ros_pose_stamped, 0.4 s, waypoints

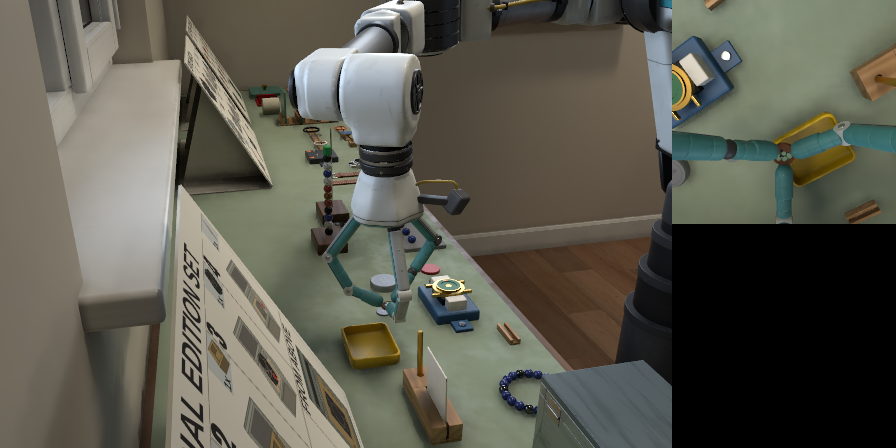R 532 225 779, -4 -2 -100, 81 58 -4, 13, tips 0 -12 167, 12 7 167, -12 7 167. Camera 637 915 1213, -5 -92 -40, -100 7 -2
pose: {position: {x: 0.5319, y: 0.2246, z: 0.7794}, orientation: {x: -0.458, y: -0.889, z: 0.019, w: 0.011}}
gripper: {position: 0.0130}
thumb: {thumb_x: 0.0000, thumb_y: -0.0118, thumb_z: 0.1666}
index: {index_x: 0.0116, index_y: 0.0067, index_z: 0.1672}
middle: {middle_x: -0.0116, middle_y: 0.0068, middle_z: 0.1672}

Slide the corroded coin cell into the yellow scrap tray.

pose: {position: {x: 0.5584, y: 0.2464, z: 0.7597}, orientation: {x: -0.487, y: -0.873, z: 0.016, w: 0.009}}
gripper: {position: 0.0000}
thumb: {thumb_x: 0.0000, thumb_y: -0.0049, thumb_z: 0.1627}
index: {index_x: 0.0026, index_y: 0.0008, index_z: 0.1621}
middle: {middle_x: -0.0016, middle_y: 0.0017, middle_z: 0.1620}
